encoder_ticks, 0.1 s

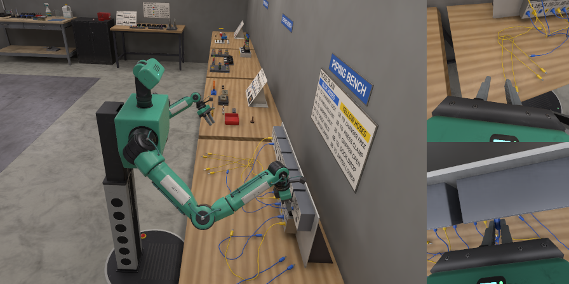R joints 51 27 -27 82 36 -99 20, 750 -313 233, 36 -1 -93, -1 -100 0, 13. L joints -26 41 52 120 78 -89 -32, 383 554 219, 55 -27 -79, -44 -90 0, 33. Torso joints 733. Base. Camera 387 -1402 1184, 1 87 -50, 100 1 3
2631,2359,1745,2982,2454,918,2276,13,1748,2513,2643,3418,2937,1036,1682,33,733,0,0,2048

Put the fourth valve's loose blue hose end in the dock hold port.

2630,2359,1745,2981,2454,919,2276,33,1748,2513,2643,3418,2937,1036,1682,33,733,0,0,2048
